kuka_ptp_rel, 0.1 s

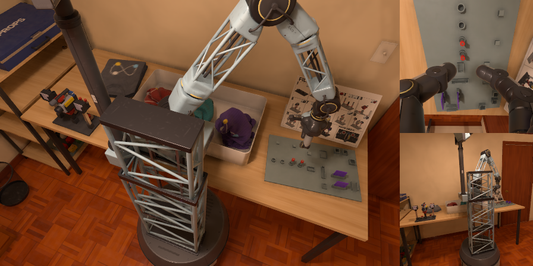R joints 56 28 -11 119 16 33 -83, 313 -501 226, 7 1 -100, 100 6 7, 28, tips 0 -27 175, 30 122 159, 0 25 178, -30 125 157. Torso joints 581. Base. Camera -507 -310 1181, 57 22 -79, 36 -93 0

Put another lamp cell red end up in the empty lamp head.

PTP_REL {A1 0.96, A2 2.61, A3 1.20, A4 -0.04, A5 0.94, A6 -2.60, A7 -0.96}
